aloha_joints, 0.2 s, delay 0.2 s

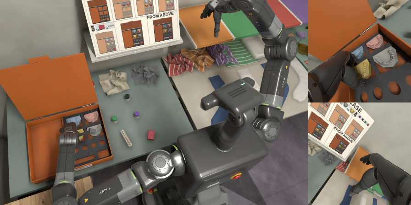R joints 129 30 -68 81 -96 110 -130, 470 -149 1306, 0 0 -100, 100 0 0, 96, tips 15 -12 123, 21 106 124, 4 106 125, -13 107 122, -28 104 102. L joints 97 102 -111 110 70 -36 21, 379 519 833, 2 0 -100, -100 -8 -2, 38, tips 16 -10 125, 16 -79 125, 6 -45 62, -10 -43 56, -22 -42 51. Torso joints 249. Base. Camera -132 360 1901, 46 -23 -86, -34 -94 7
[1.691, 1.784, -1.929, 1.913, 1.220, -0.636, 0.367, 0.39, 0.016, -0.010, 0.125, 0.016, -0.079, 0.125, 0.006, -0.045, 0.062, -0.010, -0.043, 0.056, -0.022, -0.042, 0.051, 2.253, 0.523, -1.181, 1.419, -1.669, 1.929, -2.269, 1.00, 0.015, -0.012, 0.123, 0.021, 0.106, 0.124, 0.004, 0.106, 0.125, -0.013, 0.107, 0.122, -0.028, 0.104, 0.102, 0.249, 0.000, 0.000, 0.000]

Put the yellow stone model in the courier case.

[1.691, 1.785, -1.929, 1.913, 1.219, -0.635, 0.367, 0.39, 0.016, -0.009, 0.124, 0.016, -0.081, 0.125, 0.006, -0.046, 0.062, -0.011, -0.042, 0.056, -0.021, -0.041, 0.052, 2.253, 0.523, -1.181, 1.419, -1.669, 1.929, -2.269, 1.00, 0.015, -0.012, 0.123, 0.021, 0.106, 0.124, 0.004, 0.106, 0.125, -0.013, 0.107, 0.122, -0.028, 0.104, 0.102, 0.249, 0.000, 0.000, 0.000]
